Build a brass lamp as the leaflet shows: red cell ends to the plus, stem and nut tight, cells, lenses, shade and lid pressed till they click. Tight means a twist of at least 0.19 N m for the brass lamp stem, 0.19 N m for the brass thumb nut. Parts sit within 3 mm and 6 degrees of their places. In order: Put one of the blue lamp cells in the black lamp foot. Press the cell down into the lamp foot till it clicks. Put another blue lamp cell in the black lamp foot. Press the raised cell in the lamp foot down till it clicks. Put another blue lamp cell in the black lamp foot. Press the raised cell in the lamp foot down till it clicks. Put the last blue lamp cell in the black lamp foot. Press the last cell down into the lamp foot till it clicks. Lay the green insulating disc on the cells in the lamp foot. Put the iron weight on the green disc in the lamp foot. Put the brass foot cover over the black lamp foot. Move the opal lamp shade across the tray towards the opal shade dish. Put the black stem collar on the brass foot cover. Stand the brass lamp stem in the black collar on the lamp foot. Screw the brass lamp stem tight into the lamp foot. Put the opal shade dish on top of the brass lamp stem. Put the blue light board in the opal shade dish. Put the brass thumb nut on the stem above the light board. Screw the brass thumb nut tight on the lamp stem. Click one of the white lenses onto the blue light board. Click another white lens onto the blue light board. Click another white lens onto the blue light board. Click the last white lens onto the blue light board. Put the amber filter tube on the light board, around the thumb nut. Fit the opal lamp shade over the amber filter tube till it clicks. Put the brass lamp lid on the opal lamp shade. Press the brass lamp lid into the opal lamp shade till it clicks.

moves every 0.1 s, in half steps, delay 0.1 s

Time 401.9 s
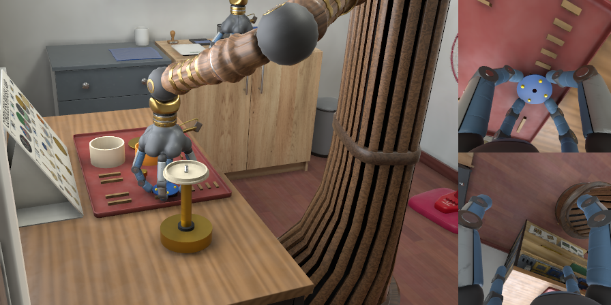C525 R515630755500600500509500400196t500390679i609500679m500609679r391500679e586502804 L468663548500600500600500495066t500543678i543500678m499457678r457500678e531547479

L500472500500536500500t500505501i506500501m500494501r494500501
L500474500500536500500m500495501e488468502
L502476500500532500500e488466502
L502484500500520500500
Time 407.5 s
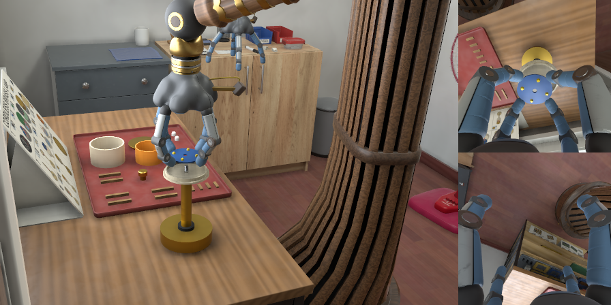C525 R515630755500600500509500400196t500390679i609500679m500609679r391500679e586502804 L484617499500600501577501436067t500543678i543501678m500457678r456500678e574505465

hold
hold
hold
hold
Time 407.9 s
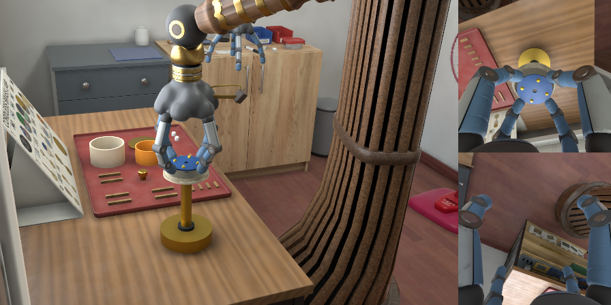C525 R515630755500600500509500400196t500390679i609500679m500609679r391500679e586502804 L485619497500600500576500435067t500543678i543501678m500457678r456500678e574507465

hold
L502500500
hold
L502504500
L502506502
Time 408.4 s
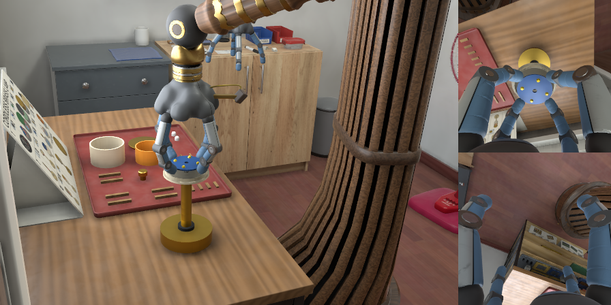C525 R515630755500600500509500400196t500390679i609500679m500609679r391500679e586502804 L485620497500600500576500435067t500543678i543501678m500457678r456500678e574507465

L502508502
L502506500
hold
L504502500t500497499i499500500m499503499r503501499
hold
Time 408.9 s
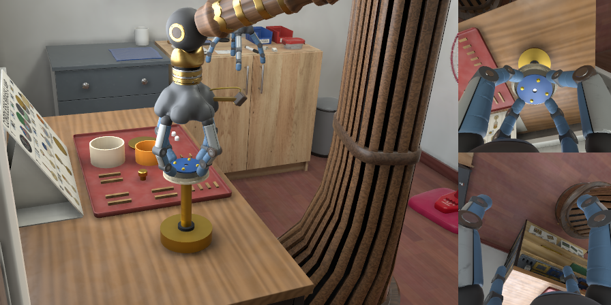C525 R515630755500600500509500400196t500390679i609500679m500609679r391500679e586502804 L485621498500600500576500435067t500543678i543501678m500457678r457500678e574508465

hold
L502496500
L502492500
L502488500r504499499
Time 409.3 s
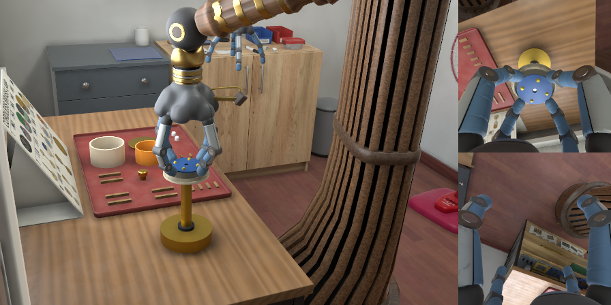C525 R515630755500600500509500400196t500390679i609500679m500609679r391500679e586502804 L485621498500600500576500435067t500543678i543500679m499457678r456501678e574508465

L502488500
L502492500
hold
hold
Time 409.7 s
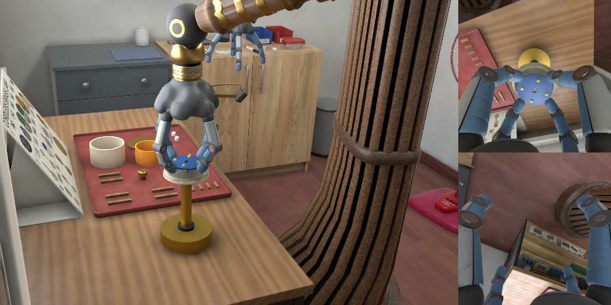C525 R515630755500600500509500400196t500390679i609500679m500609679r391500679e586502804 L485619497500600500576500435067t500543678i543500679m499457678r456501678e575507465

hold
L502500502
L502504502
L502508502
L502510500
L502508500
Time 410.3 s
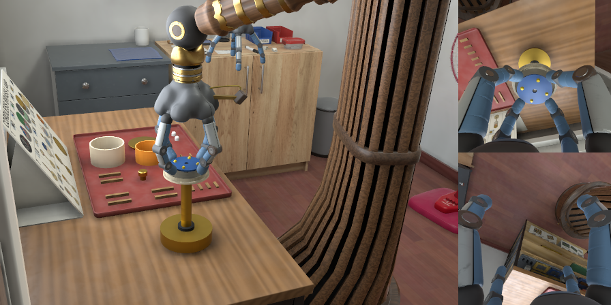C525 R515630755500600500509500400196t500390679i609500679m500609679r391500679e586502804 L485620498500600500576500435067t500543678i543500679m499457678r456501678e574508465

L502504500
hold
hold
L502498500
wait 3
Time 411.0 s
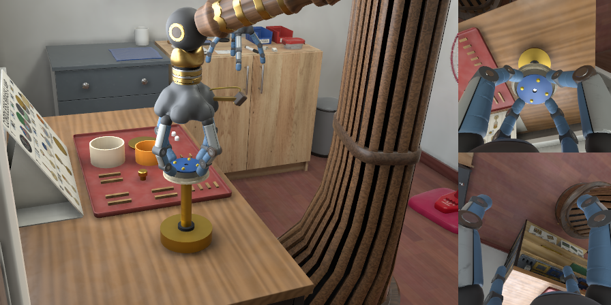C525 R515630755500600500509500400196t500390679i609500679m500609679r391500679e586502804 L484621498500600500576500435067t500543678i543501679m499457678r457501678e574508465

Lt500499500m500502500r502500500
Lt500499500i499500500m500501500r501500500
L502500500t500501500i501500500m500499500r499500500
Lt500502500i502500500m500498500r498500500
Lt500502500i503500500m500497500r497500500
Lt500503500i504500500m500496500r497500500
Li504500501r497500500
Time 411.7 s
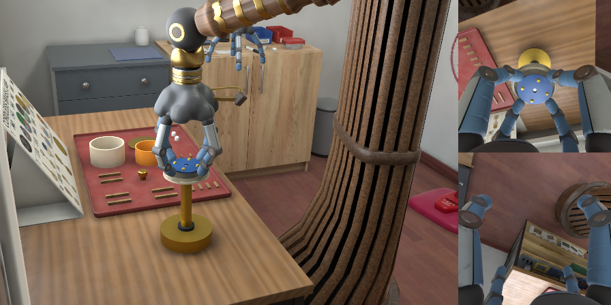C525 R515630755500600500509500400196t500390679i609500679m500609679r391500679e586502804 L484621498500600500576500435070t500545679i544501678m499455678r455501678e574508465

Li504500501m500497500r497500500
Lr498500500
hold
Lt500501500
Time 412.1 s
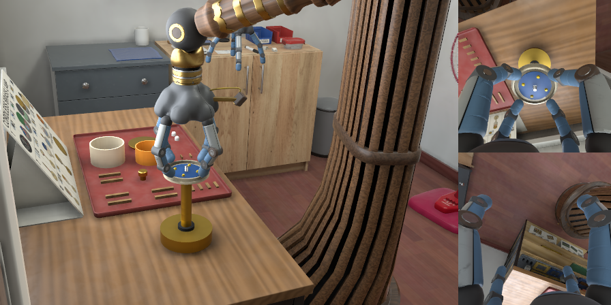C525 R515630755500600500509500400196t500390679i609500679m500609679r391500679e586502804 L484621498500600500576500435077t500548679i548501679m499451678r452501678e574509465

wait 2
L502478504t500496500i495499500m501503501r503499501
L498462510500496500500t500492500i492499500m501507501r506499501
L484470536500482500500t500488500i488500500m500511500r511500500
L470488564500468500500t500488500i487500500m500513500r513500500e444496508
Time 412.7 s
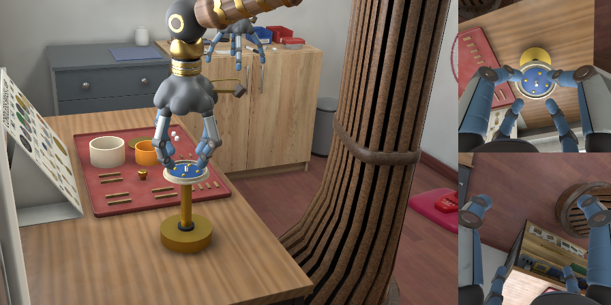C525 R515630755500600500509500400196t500390679i609500679m500609679r391500679e586502804 L484616499500600500578500438067t500542679i543500679m500456679r455500679e575506465

L462510578500458500500t500489500i488500500m500513500r513500500e428506510
L460526582500452500500t500495500i494500500m500505500r505500500e420522512
L462536582502450500500t500496500i496500500m500506500r506500500e420532514
L464538580502452502500t500496498i493500497m500506497r506500497e424534516
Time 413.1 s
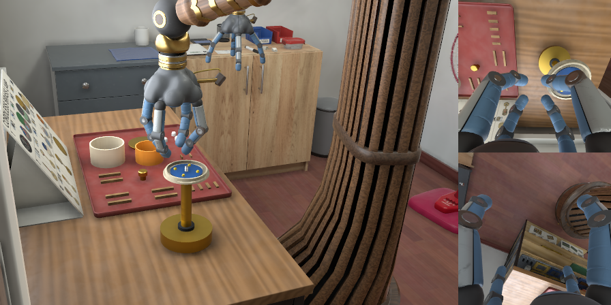C525 R515630755500600500509500400196t500390679i609500679m500609679r391500679e585502804 L475619517500600500594499467043t500531679i531500679m500468679r468500679e560508467

L466538578500452502500t500499500i498500500m500503500r503500500e424538520
L464536578500450502500e418542528
L464536580500450500500t500501501i502500501m500499501e420546530
L462538580500452502500e422546534
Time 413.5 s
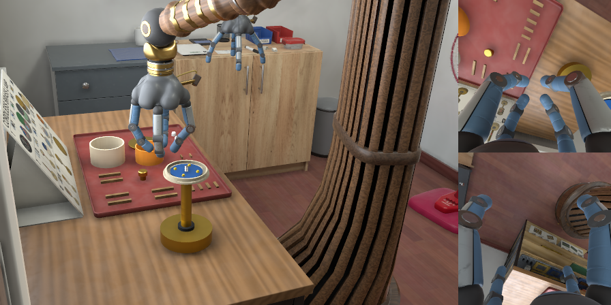C525 R515630755500600500509500400196t500390679i609500679m500609679r391500679e586502804 L466628534500600500600500505038t500529679i528500679m500471679r471500679e542516472

L462538580502452502500e428544536
Re496502500 L464538578502452502500e430546540
L466540578500452502500e432550544
L466544574500452502500e434550548
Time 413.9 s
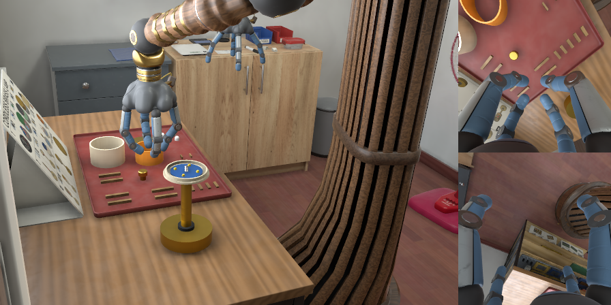C525 R515630755500600500509500400196t500390679i609500679m500609679r391500679e586502804 L457637552500600500591500541038t500529679i529500679m500471679r471500679e525526480

L470552564500454502500
L476554550500462502500
L488550530502478502500
L498540510
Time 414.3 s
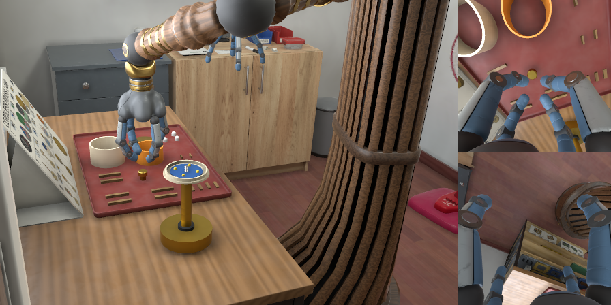C525 R515630755500600500509500400196t500390679i609500679m500609679r391500679e586502804 L451649565501600500574500568038t500529679i529500679m500471679r471500679e513538490

L502522500
hold
L502498498
hold
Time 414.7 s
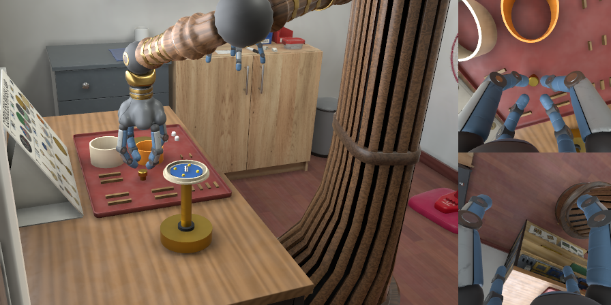C525 R515630755500600500509500400196t500390679i609500679m500609679r391500679e586501804 L450653566500600500573500568038t500529679i529500679m500471679r471500679e512543491

L502502500
L500516502e492508510
L498532504e488518516
L500538502e492526514
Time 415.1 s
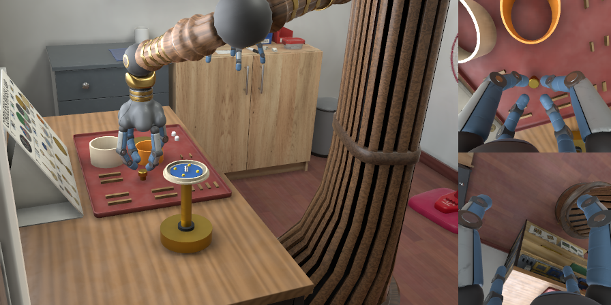C525 R515630755500600500509500400196t500390679i609500679m500609679r391500679e586502804 L450656566500600500573500568038t500529679i529500679m500471679r471500679e511543492

L502536500e496526510
L502518498
hold
hold
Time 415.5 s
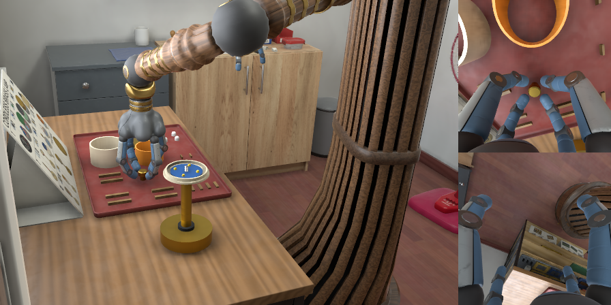C525 R515630755500600500509500400196t500390679i609500679m500609679r391500679e586502804 L450662567500600500573500568038t500529679i529500679m500471679r471500679e511547494

Lt500497500i497500500m500503500r504500500
Lt500492500i491500500m500508500r509500500
Lt500488500i488500500m500512500r513500500
Lt500498499i496500498m500504498r505500498
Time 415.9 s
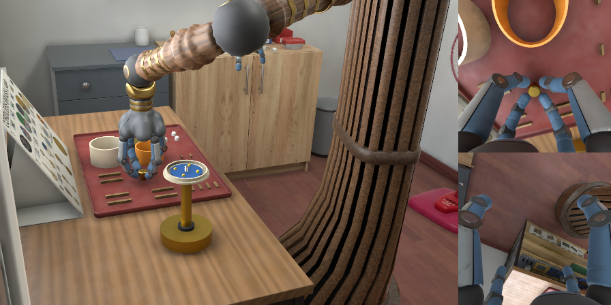C525 R515630755500600500509500400196t500390679i609500679m500609679r391500679e586502804 L450662567500600500573500568028t500523679i524500679m500476679r476500680e511547494

Lt500495497i492500495m500508495r509500495
Lt500492495i487500493m500513493r513500492
Lt500491495i486500493m500513493r514499492
Lt500492496m500512494
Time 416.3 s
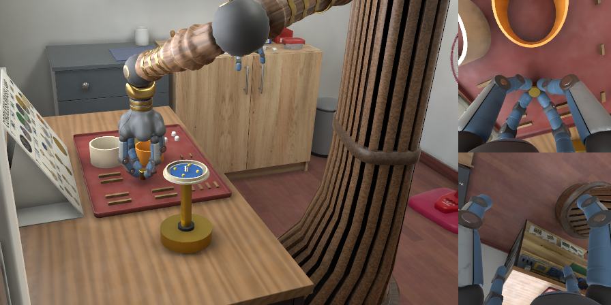C525 R515630755500600500509500400196t500390679i609500679m500609679r391500679e586502804 L450662567500600500573500568020t500520678i520500678m500480678r480501678e511547494

Lm500512494r513499493
hold
L502492498
L504472496
L506450490500496500500
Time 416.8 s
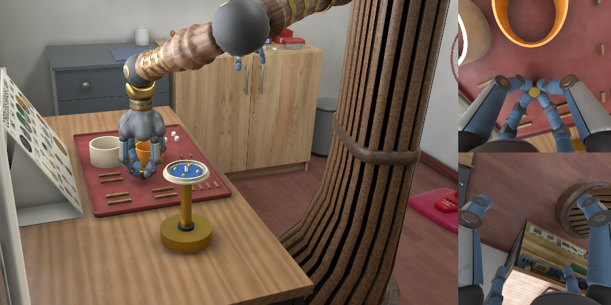C525 R515630755500600500509500400196t500390679i609500679m500609679r391500679e586502804 L450661567500600500573500568020t500520678i520500678m500480678r480500678e511547493

L514440474500482500500e518462476
L522440458500470500500
L526444448500464500500
L530450442500462498500
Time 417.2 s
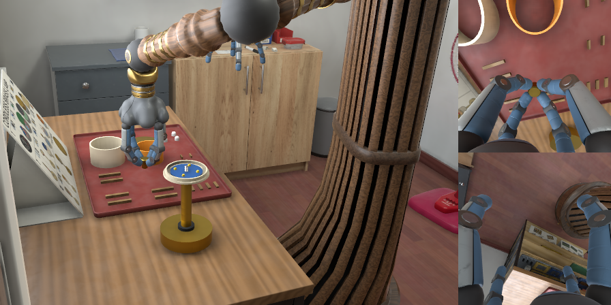C525 R515630755500600500509500400196t500390679i609500679m500609679r391500679e586502804 L452649562499600500564501577020t500520678i520500678m500480678r480500678e516540488

L532456440500462498500e550472462
L530458438500464500500e552470464
L532458438500464500500e558476464
L532458438500464498500e558474466
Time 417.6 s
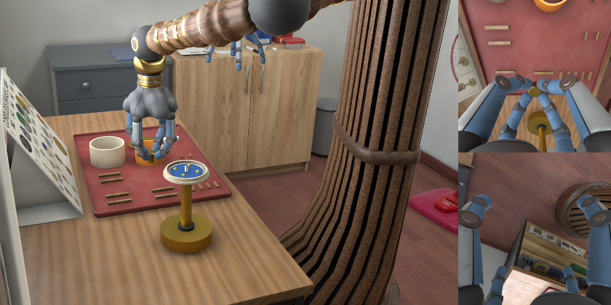C525 R515630755500600500509500400196t500390679i609500679m500609679r391500679e586502804 L459639549499600500539501592020t500520678i520500678m500480678r480500678e528533478

L532458438500464498500e556472470
L532458440500462500500e556474474
L530458438500462500500e558474474
L532458438500464498500e558472478
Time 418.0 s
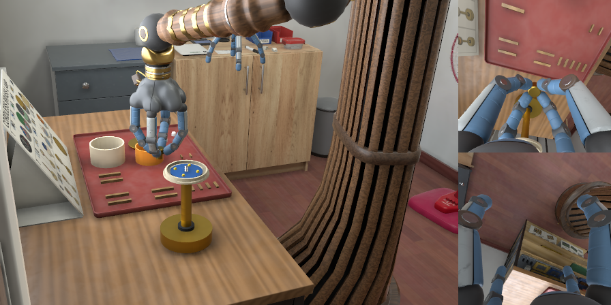C525 R515630755500600500509500400196t500390679i609500679m500609679r391500679e586502804 L466630535499600500511500599020t500520678i520500678m500480678r480500678e542527471

L532460438500464498500e562474478
L532458440500464500500e558474484
L532458440500464500500e558470486
L532458438500464500500
